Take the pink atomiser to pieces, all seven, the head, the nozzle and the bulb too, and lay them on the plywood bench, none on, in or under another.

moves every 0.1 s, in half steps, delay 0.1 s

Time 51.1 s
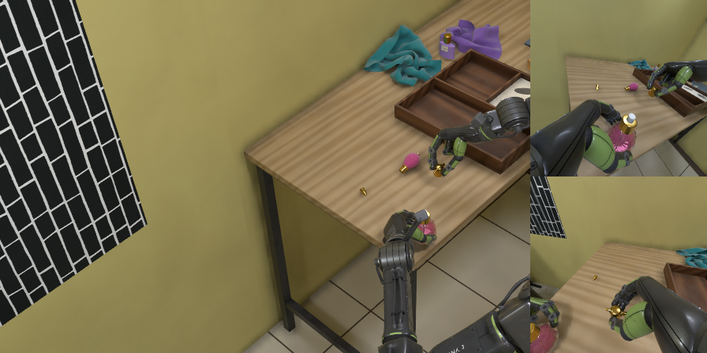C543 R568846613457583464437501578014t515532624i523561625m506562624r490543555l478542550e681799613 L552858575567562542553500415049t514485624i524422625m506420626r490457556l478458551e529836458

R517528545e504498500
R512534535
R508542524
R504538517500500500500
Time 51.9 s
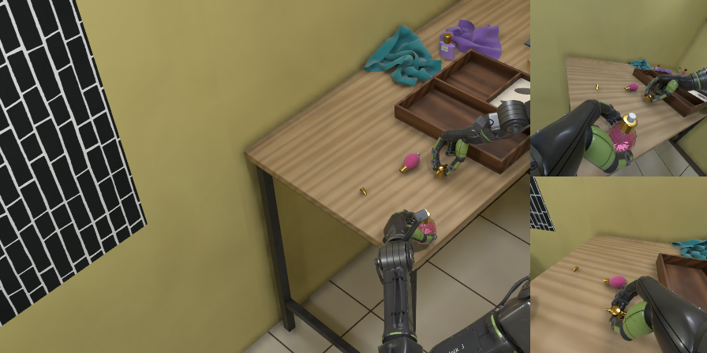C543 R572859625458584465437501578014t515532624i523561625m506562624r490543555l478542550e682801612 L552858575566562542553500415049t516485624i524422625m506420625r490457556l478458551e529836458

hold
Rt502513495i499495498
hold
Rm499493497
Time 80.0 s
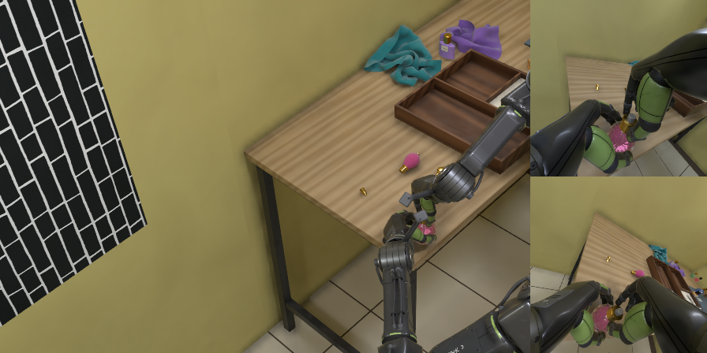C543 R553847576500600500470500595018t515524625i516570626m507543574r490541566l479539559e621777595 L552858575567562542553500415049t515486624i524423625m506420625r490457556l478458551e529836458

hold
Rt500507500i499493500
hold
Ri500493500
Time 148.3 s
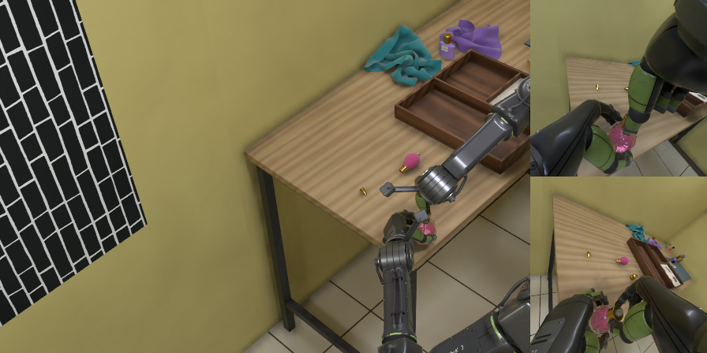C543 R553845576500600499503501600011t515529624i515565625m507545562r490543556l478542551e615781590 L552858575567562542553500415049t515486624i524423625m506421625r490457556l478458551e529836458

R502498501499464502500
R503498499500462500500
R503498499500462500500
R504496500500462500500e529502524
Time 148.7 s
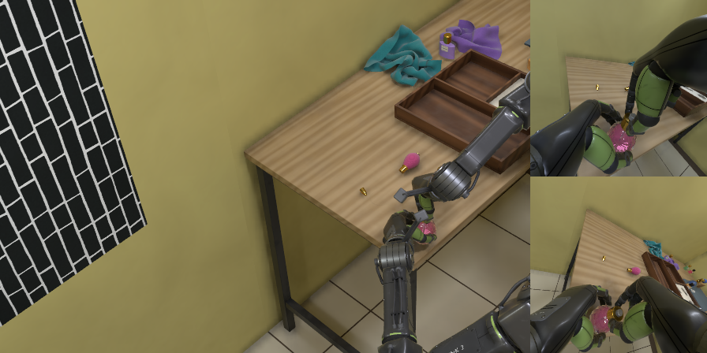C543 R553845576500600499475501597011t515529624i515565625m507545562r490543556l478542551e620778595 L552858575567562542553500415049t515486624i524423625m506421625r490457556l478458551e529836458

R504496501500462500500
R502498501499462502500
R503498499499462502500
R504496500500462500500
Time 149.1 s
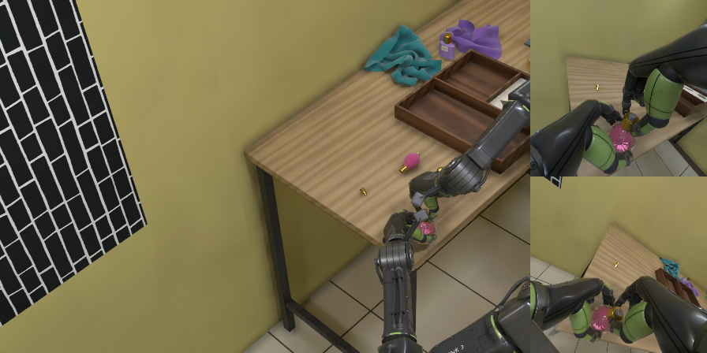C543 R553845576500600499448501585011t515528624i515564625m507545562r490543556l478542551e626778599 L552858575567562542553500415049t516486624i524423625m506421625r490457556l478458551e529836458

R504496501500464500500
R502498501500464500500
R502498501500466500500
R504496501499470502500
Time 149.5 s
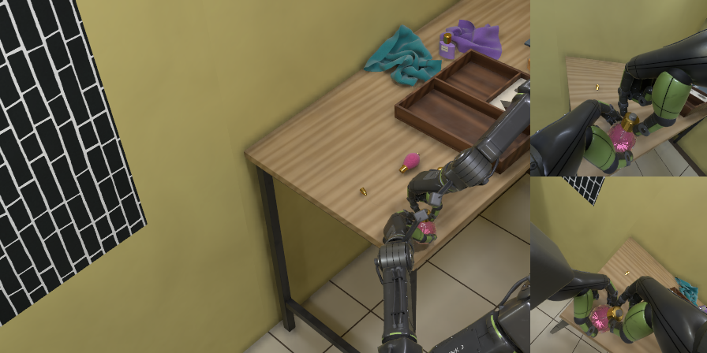C543 R553845576501600500426501567011t515528624i515564625m507545562r490543556l478542551e632777603 L552858575567562542553500415049t516486624i524423625m506421625r490457556l478458551e529836458

R504496501497472501500 Lt501472493i499513498
R502496501498474499500
R502496501500478500500
R502498501500482500500
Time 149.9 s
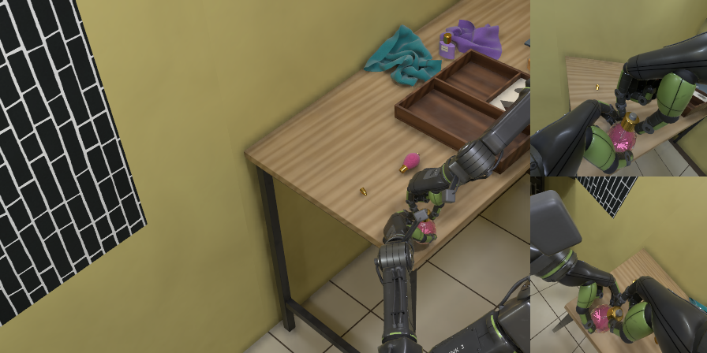C543 R553845576501600499413501549011t515528624i515564625m507545562r490543556l478542551e637777605 L552858575567562542553500415049t516486624i524422625m506421625r490457556l478458551e529836458

R502498501500486500500
R502498501500488500500
R502498501500490500500
Lt499472494
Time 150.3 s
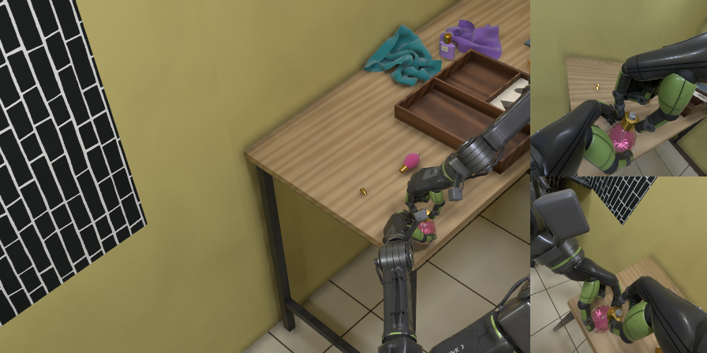C543 R553845576501600500408501538011t515528624i515564625m507545562r490543556l478542551e639777606 L552858575567562541553500415049t516485624i524422625m506420625r490457556l478458551e529836458

R502498501500498500500
hold
hold
hold
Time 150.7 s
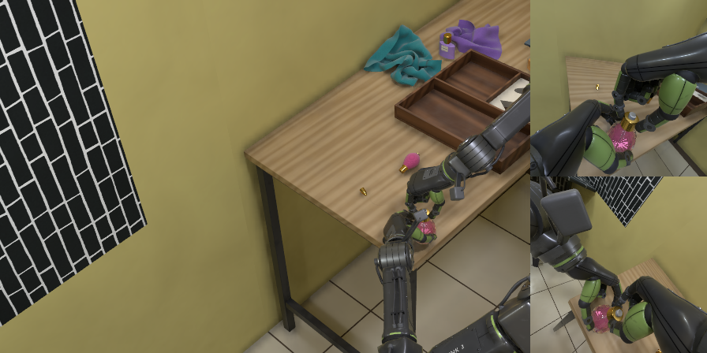C543 R553845576501600500407501536012t515528624i516564625m507545562r490543556l478542551e639777607 L552858575567562541553500415049t516485624i524422625m506420625r490457556l478458551e529836458

R504496500
R504494500
hold
R502492501
R503498499 L503498499
hold
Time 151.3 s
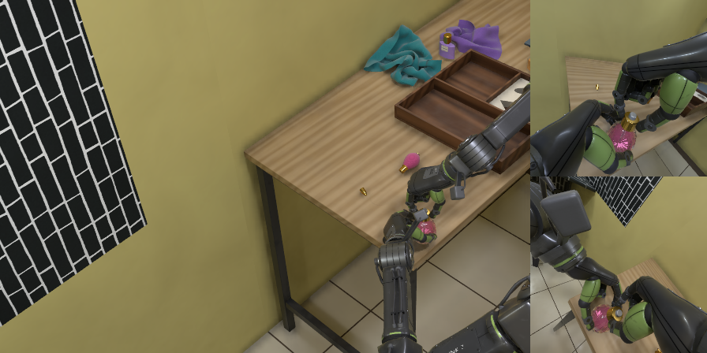C543 R553845576501600500407501536012t515528624i516564625m507545562r490543556l478542551e639777607 L552858575567562542553500415049t516485624i524422625m506420625r490457556l478458551e529836458

hold
Lt499473494m501514496
hold
hold
Rt500506499i501494499
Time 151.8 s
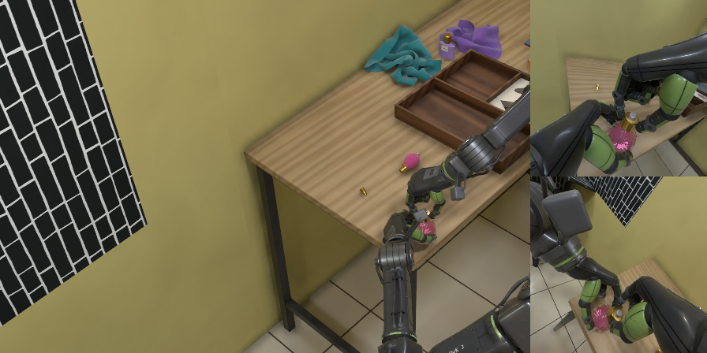C543 R553845576501600500407501536012t515528624i516564625m507545562r490543556l478542551e639777607 L552858575567562541553500415049t515485624i524422625m507420625r490457556l478458551e529836458

Rt500501500i500499500
Rt500498500i500502500
R502498501t500497500i500504500
hold
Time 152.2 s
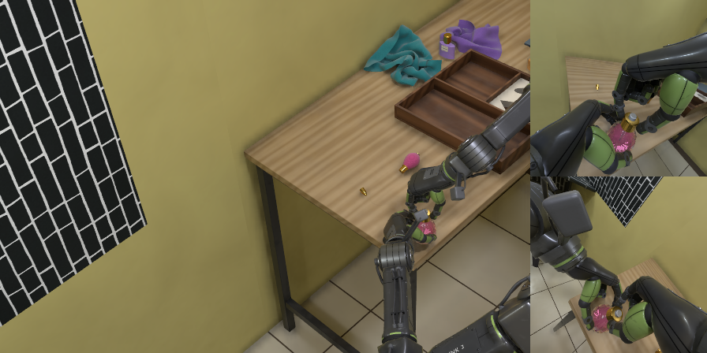C543 R553845576501600500407501536015t515526625i516566625m507545563r490543556l478542551e639777607 L552858575567562541553500415049t514485624i524422625m507420625r490457556l478458551e529836458

hold
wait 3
Lt503473494m499515496
hold
Rm500499502r500499502l500499501
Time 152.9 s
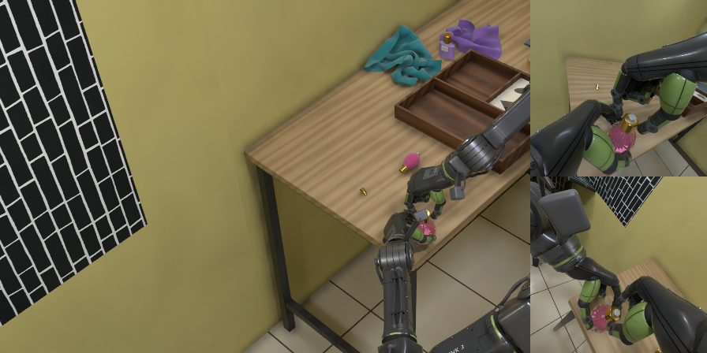C543 R553845576501600500407501536018t515524625i516569625m507545563r490543556l478542551e639777607 L552858575567562541553500415049t513485624i524423625m507420625r490457556l478458551e529836458

Ri500501500m500498506r500498504
Rm500498507r500497504l500498505
Rm500499507r500499506l500499503
Rm500500506r500500504l501498504 Lt504473494
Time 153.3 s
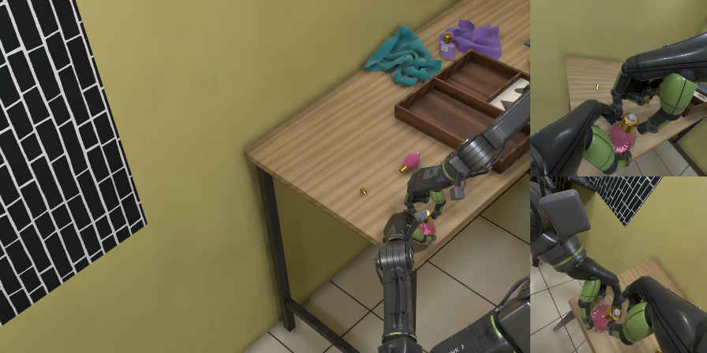C543 R553845576501600500407501536017t515524625i516569625m507543568r490541559l478540553e639777607 L552858575567562542553500415049t514485624i524423625m506420625r490457556l478458551e529836458

R500498500m500500502r500500503l501499503
Rm500500502r500500502
Ri499500500m500500502r500500502
Rr500500502l500500502
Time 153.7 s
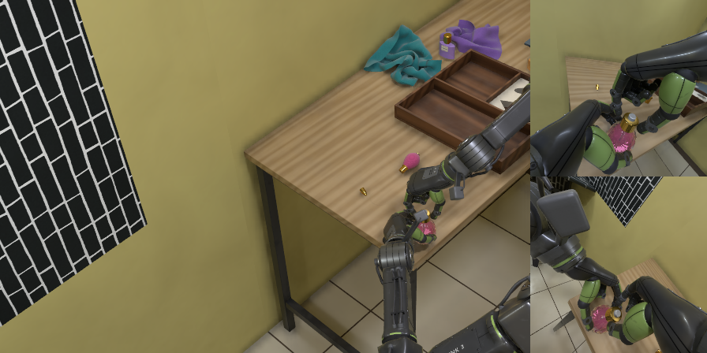C543 R552845576501600500407501536017t515524625i516570625m507543573r490540564l479539558e639777607 L552858575567562542553500415049t515486624i524423625m506420625r490457556l478458551e529836458

Rr500500502
hold
R503498499499502502500
R503498499499506502500
R503498499500510500500
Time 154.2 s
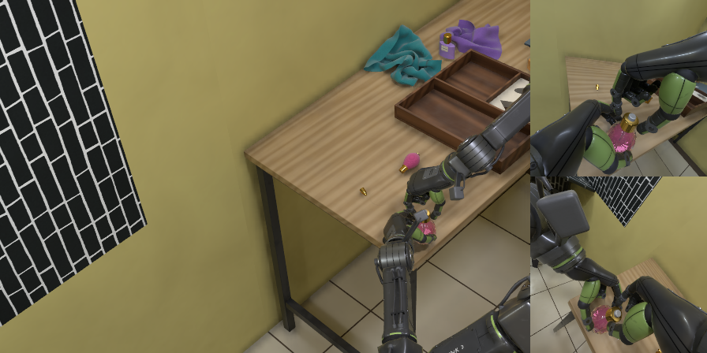C543 R552845576500600499407500537018t515524625i515570625m507543574r490540566l479538559e639777607 L552858575567562542553500415049t515486624i524423625m506420625r490457556l478458551e529836458

R503498499500514500500
R502498501500518500500
R502498501500522500500
R503498499500524500500 Lt504472494i498513498
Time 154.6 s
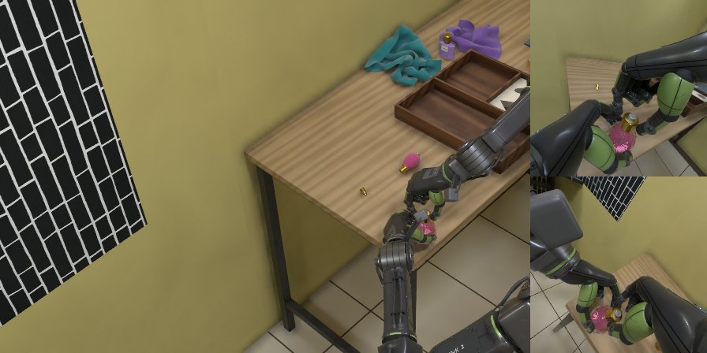C543 R552845576500600499412501548018t515524625i515570625m507543574r490540566l479538559e638777606 L552858575567562542553500415049t515486624i524423625m506420625r490457556l478458551e529836458

R503498499502528501500
R503498499502532501500
R504498500500534500500
R504500500500536500500
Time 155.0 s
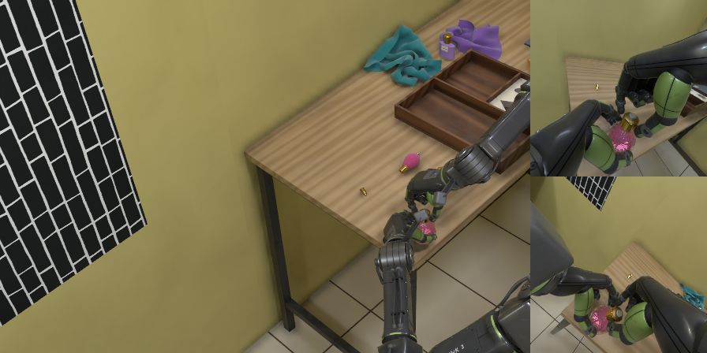C543 R553845576500600499425500566018t515524625i515570625m507543574r490540566l479538559e633778604 L552858575567562542553500415049t516486624i524422625m506420625r490457556l478458551e529836458

R503500499500538500500
R503498499500538500500
R503498499500536500500
R503498499500536500500
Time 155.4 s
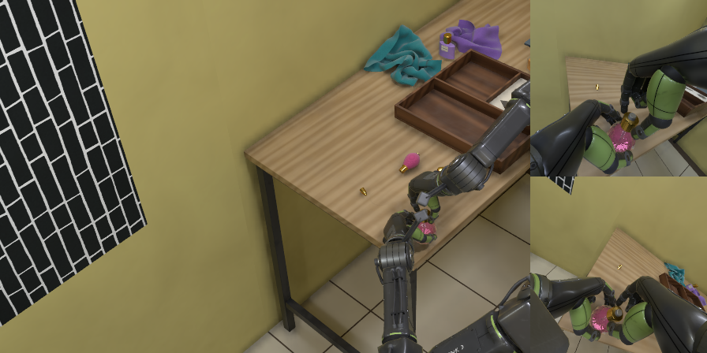C543 R553845576499600499447500585018t515524625i515570625m507543574r490540566l479538559e627779600 L552858575567562542553500415049t516486624i524422625m506420625r490457556l478458551e529836458

R502498501500536500500
R503498499500538500500
R503498499503538499500
R503498499501536498500
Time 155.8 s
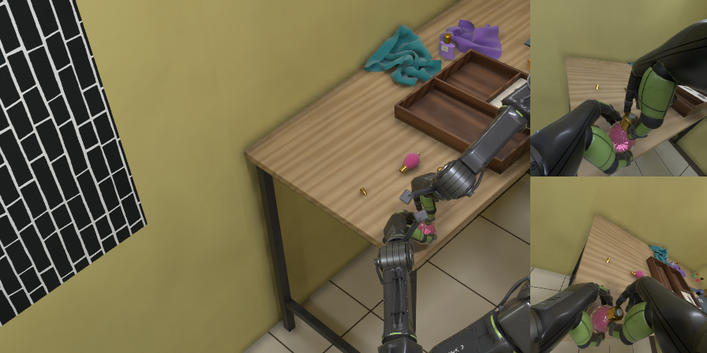C543 R553845576499600499473501596018t515524625i515570625m507543574r490540566l479538559e622780596 L552858575567562542553500415049t516486624i524422625m506420625r490457556l478458551e529836458

R503498499500536500500
R504498500500536500500 Lt502471494m500515496
R504498500500536500500
R502498501500536500500
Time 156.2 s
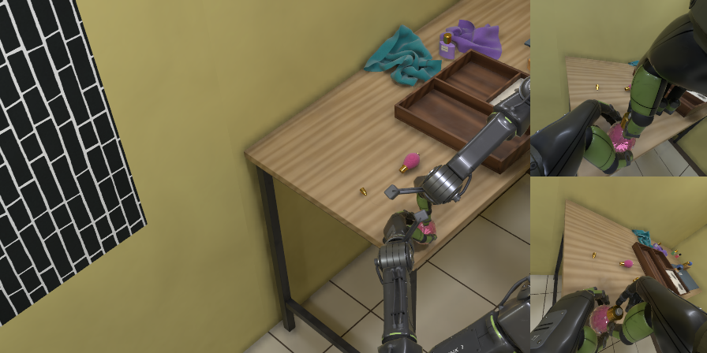C543 R553845576500600500501500600018t515524625i515570625m507543574r490540566l479538559e617782592 L552858575567562542553500415049t516486624i524422625m506420625r490457556l478458551e529836458

R502498501500538500500
R504500500500538500500
R503500499502536501500
R503498499502536501500
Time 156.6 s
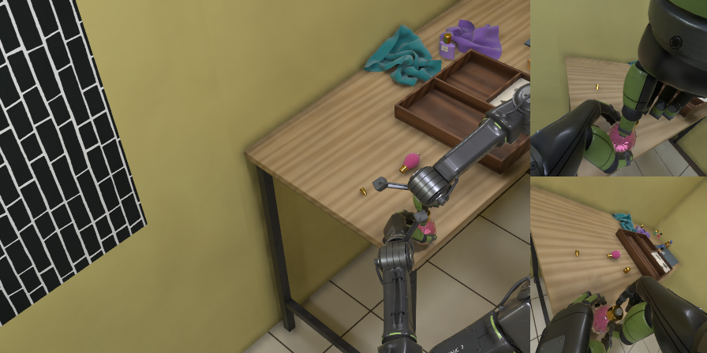C543 R553846576500600500529500596018t515524625i515570625m507543574r490540566l479538559e612784587 L552858575567562542553500415049t516486624i524422625m506420625r490457556l478458551e529836458

R503496499500536500500
R502496501500536500500
R504498501500536500500
R504498500500534500500e486498482
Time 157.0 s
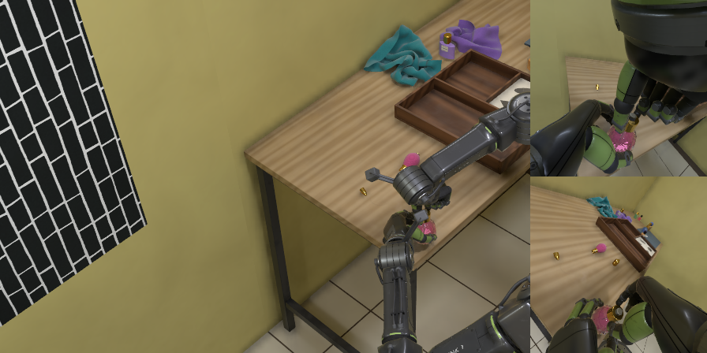C543 R553845576500600500554500584018t515524625i515570625m507543574r490540566l479538559e609786583 L552858575567562542553500415049t516486624i524422625m506420625r490457556l478458551e529836458

R504498500500530500500
R503496499500526500500e487490484
R503498499500524500500
R502498501499520502500e490494487
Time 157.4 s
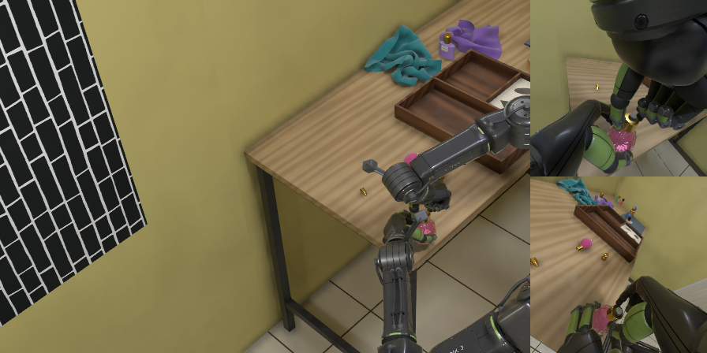C543 R553845576500600500572500570018t515524625i515570625m507543574r490540566l479538559e606786579 L552858575566562542553500415049t515486624i524422625m506420625r490457556l478458551e529837458

R503498499499514502500
R503496499500512500500
R504498500500508500500
R503498499500504500500e496496494
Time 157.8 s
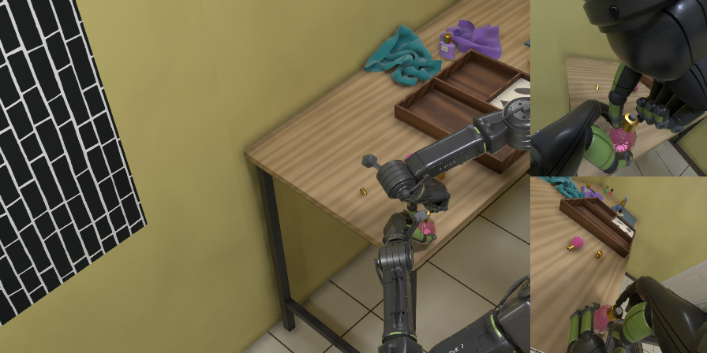C543 R553845576500600500579500561018t515524625i515570625m507543574r490540566l479538559e605785577 L552858575567562542553500415049t515486624i524422625m506420625r490457556l478458551e530836458

Re498496495
hold
hold
hold
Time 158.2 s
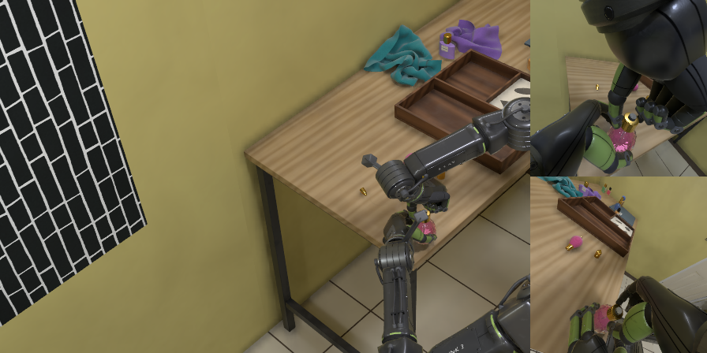C543 R553845576500600500580500560018t515524625i515570625m507543574r490540566l479538559e605785577 L552858575567562542553500415049t515486624i524422625m506420625r490457556l478458551e530836458

R504498501t500506500i500494500
hold
R504498500
Rt500503499i501496499
Rt500507498i501492498m500500498r500500498l500501498 Lt501471494i499513498
Rt501511497i502489497m500500497r500500497l501501497
Rm500500497
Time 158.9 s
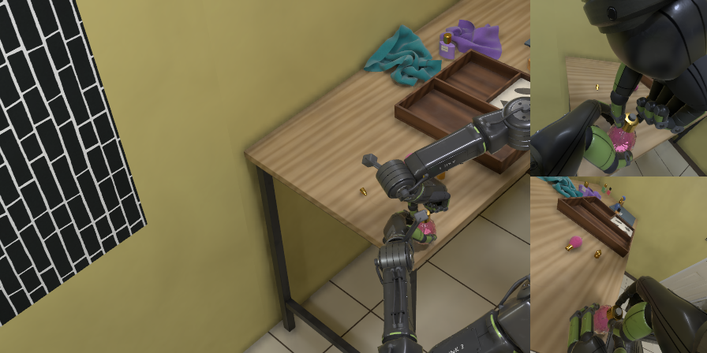C543 R553845576500600500580500560012t515528624i515566626m507543574r490540566l478539559e605785577 L552858575567562542553500415049t515486624i524423625m506420625r490457556l478458551e530836458

Rt501512497i502488497m500500497r500500497l501501497
Rm500500497r500500497
Rm500500497l500500498
Rm500500497r500500497l500500498
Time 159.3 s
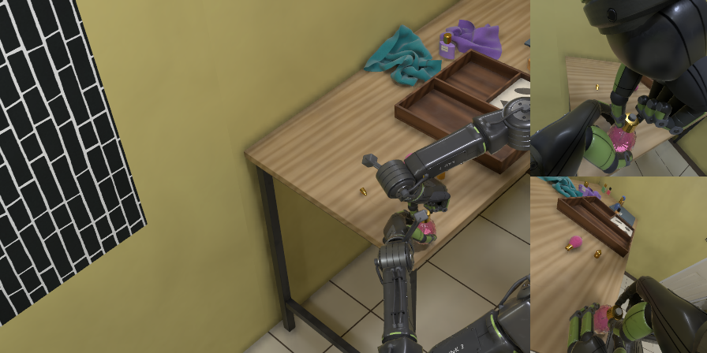C543 R553845576500600500580500560011t516529624i515565626m507543570r490540562l479540555e605785577 L552858575567562542553500415049t515486624i524423625m506420625r490457556l478458551e530836458

hold
Rm500500497r500501497l500501498
hold
Rm500500497r500501498l500501498
R503498499500496500500
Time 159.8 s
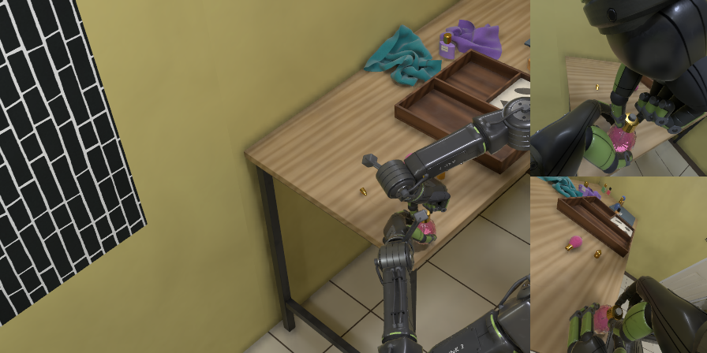C543 R553845576500600500580500560011t516529624i515565626m507543565r490541558l479541552e605785577 L552858575567562542553500415049t515486624i524423625m506420625r490457556l478458551e530836458

R503498499500492500500
R504498501500488500500m500501499r499501499l500501499 Lt503471494
R504496501500486500500
R504496501499482502500
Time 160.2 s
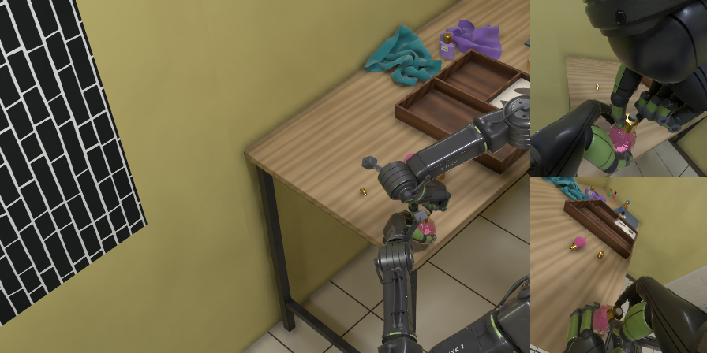C543 R553845576500600500575500566011t516529624i515565626m507544564r490542556l478542551e605784577 L552858575567562542553500415049t515486624i524423625m506420625r490457556l478458551e530836458

R502498501499478502500
R503498499500476500500e505502508
R503496499500472500500e508510514
R504496500500470500500
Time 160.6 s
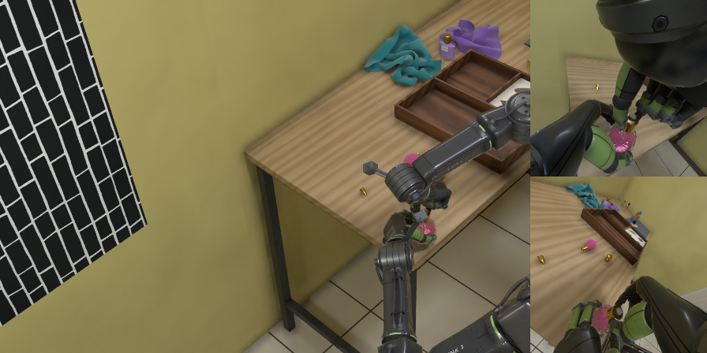C543 R553845576500600500563500578011t515529624i515565626m507544563r490542556l478542551e607783580 L552858575567562542553500415049t515486624i524423625m506420625r490457556l478458551e529836458

R504498501500468500500
R503500499500464500500
R503496499499462502500e515506521
R503496499499464502500
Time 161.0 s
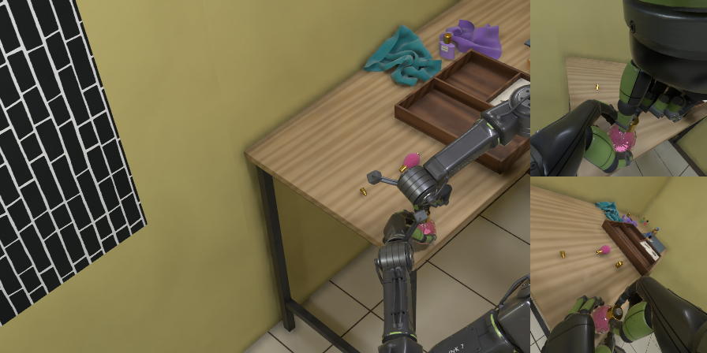C543 R553845576500600500541500591011t515529624i515565626m507544563r490542556l478542551e609782584 L552858575567562542553500415049t515486624i524423625m506420625r490457556l478458551e530836458

R504498501500464500500e516502519
R504496501502462501500e516502519
R504498500500462500500e520490521
R502498501500464500500e518468515
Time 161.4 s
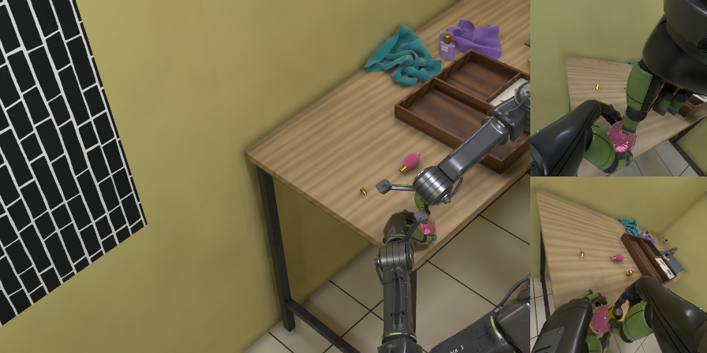C543 R553845576500600500513500599011t515529624i515565626m507544563r490542556l478542551e614783589 L552858575567562541553500415049t515486624i524423625m506420625r490457556l478458551e529837458

R502498501500464500500
R504498500500464500500
R504496500499464502500
R504496501499462502500e528504526
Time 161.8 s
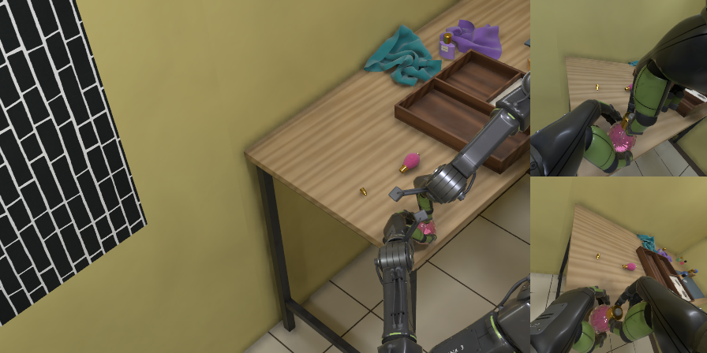C543 R553845576500600500485500599011t515529624i515565626m507544563r490542556l478542551e618778592 L552858575567562542553500415049t515486624i524423625m506420625r490457556l478458551e529836458

R504498501500462500500
R503500499500464500500
R503498499500464500500
R503496499500462500500
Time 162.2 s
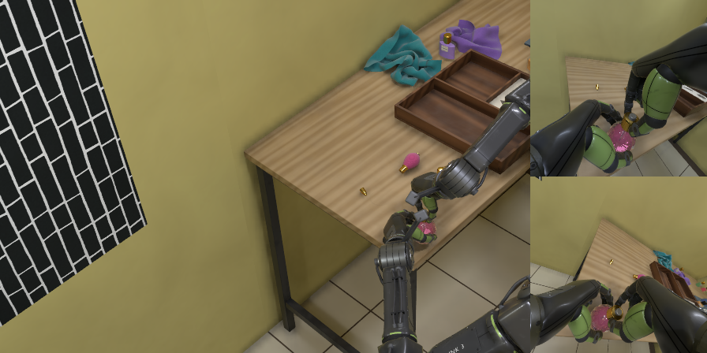C543 R553845576500600500458500591011t515529624i515565626m507544563r490542556l478542551e623778597 L552858575567562542553500415049t515486624i524423625m506420625r490457556l478458551e529836458

R502496501499462502500
R502498501499464502500
R503498499500464500500
R503498499500464500500
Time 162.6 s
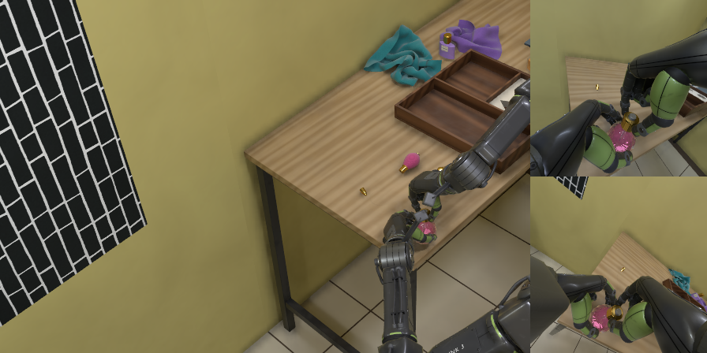C543 R553845576500600500434500575011t515529624i515565626m507544563r490542556l478542551e629777601 L552858575567562542553500415049t515485624i524423625m506420625r490457556l478458551e529836458

R502498501499464502500
R504498501499462502500
R504496501500462500500
R504496500500466500500
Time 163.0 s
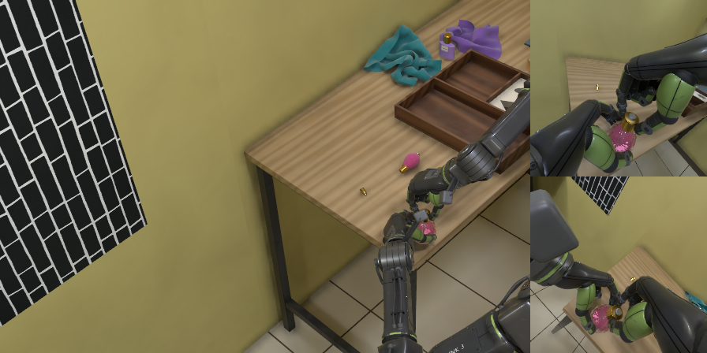C543 R553845576500600500415500553011t515529624i515565626m507544563r490542556l478542551e635777605 L552858575567562542553500415049t515485624i524422625m506420625r490457556l478458551e529836458

R503498499500468500500
R502498501500470500500t502512497m500501499r500501499
R503498499497474501500
R503496499497478501500
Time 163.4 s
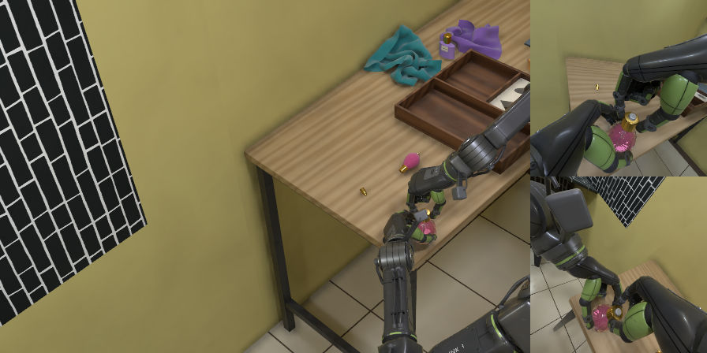C543 R553845576500600500405500532011t516529624i515565626m507545563r490543556l478542550e640776607 L552858575567562542553500415049t515486625i524423625m506420625r490457556l478458551e529836458

R503498499500480500500
R502498501502484501500
R502498501500488500500
R502498501500492500500
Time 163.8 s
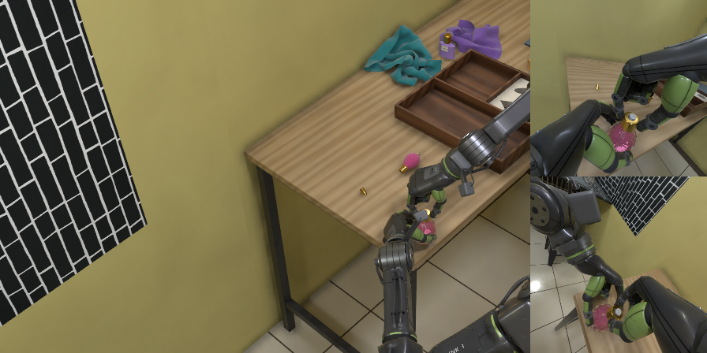C543 R553845576500600500402500518011t516529624i515565626m507545562r490543556l478542550e642776608 L552858575567562542553500415049t515486625i524423625m506420625r490457556l478458551e529836458

R503498499500494500500 Lt503472494m499515497
hold
hold
hold
R503496499
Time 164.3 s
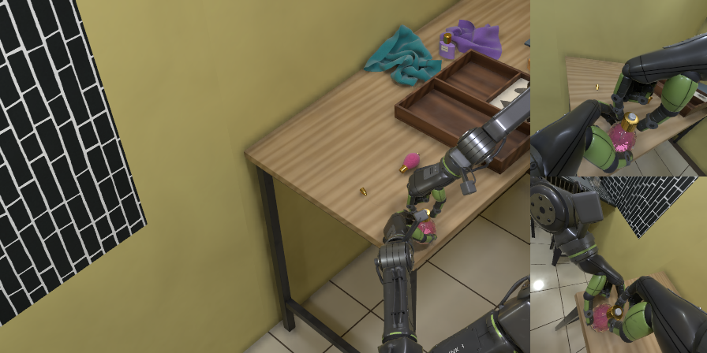C543 R553845576501600500401501515011t516529624i515565626m507545562r490543556l478542550e643776608 L552858575567562542553500415049t516486625i524423625m506420626r490457556l478458551e529836458

R503494499
R502494501
R502494501
R502494501
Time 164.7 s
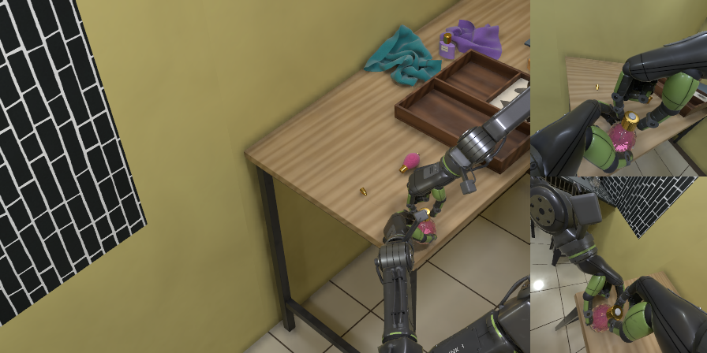C543 R553844576501600500401501515011t516529624i515565626m507545562r490543556l478542550e643776608 L552858575567562542553500415049t516486625i524423625m506420626r490457556l478458551e529836458

R503494499
R503494499
R503494499
R503494499
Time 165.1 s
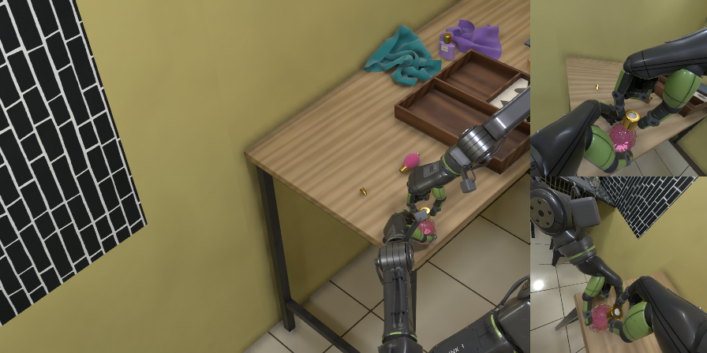C543 R553844576501600500401501515011t516529624i515565626m507545562r490543556l478542550e643775608 L552858575567562542553500415049t516486625i524423625m506420626r490457556l478458551e529836458

R503494499
hold
hold
hold
R503494499
